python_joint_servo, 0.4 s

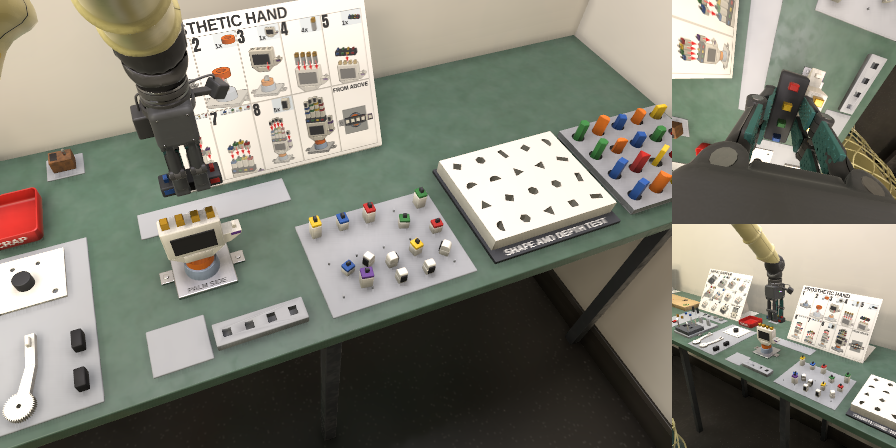R joints 144 18 5 102 -26 -44 -94, 746 -319 178, 1 0 -100, -96 -29 -1, 31. Torso joints 605. Base. Camera 185 -496 751, 62 -5 -78, -6 -100 2
arm.servo_j([2.516, 0.317, 0.091, 1.789, -0.455, -0.768, -1.644])
arm.gripper.move(0.031)
torso.move(0.605)
base.move(0.000, 0.000, 0.000)

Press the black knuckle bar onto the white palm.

arm.servo_j([2.583, 0.315, 0.065, 1.915, -0.475, -0.719, -1.620])
arm.gripper.move(0.023)
